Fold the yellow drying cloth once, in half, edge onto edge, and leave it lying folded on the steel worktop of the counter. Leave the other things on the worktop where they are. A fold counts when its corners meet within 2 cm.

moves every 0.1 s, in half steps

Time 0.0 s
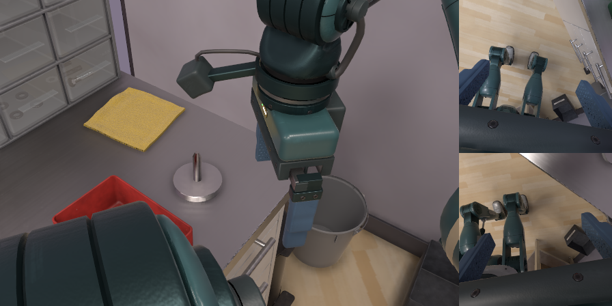C543 R516588327500600500483500598110e566539383 L493580259499600499482500598110e525545193

R500500500500500500460
R488502514500504502460
R470504534500510504460
R450510556502516506460
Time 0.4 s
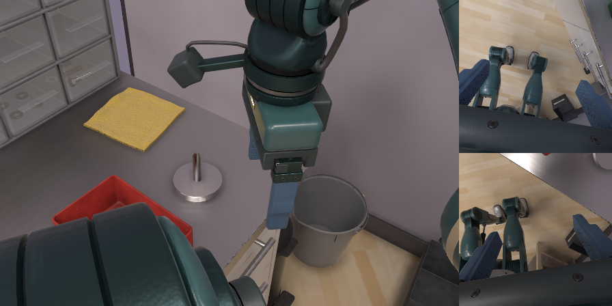C543 R513588330499600500486500599091e566541384 L493580259499600499482500598110e525545193

R437516573502522508460
R429522581502526510460
R429524585502526510468e494522510
R429528585504526510500
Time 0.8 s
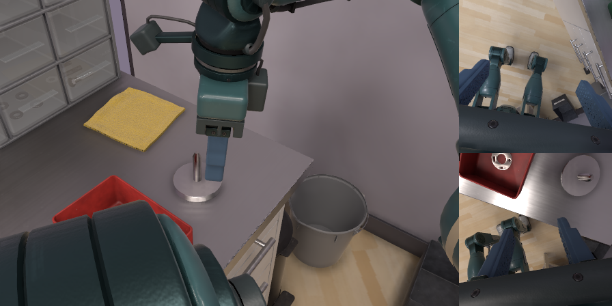C543 R497593348492600501505499600050e565547387 L493580259499600499482500598110e525545193

R429530583504526510500
R429534583504524510500
R427536585504526510500
R429538583502526512500
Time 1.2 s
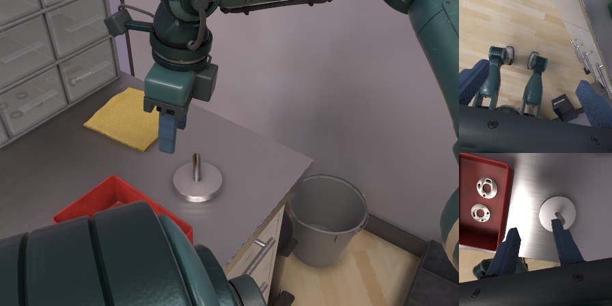C543 R482600365486599505524498597041e560550387 L493580259499600499482500598110e525545193

R431540581502526512500
R431542583504526510500
R431542581504524510500
R439536569502522510500
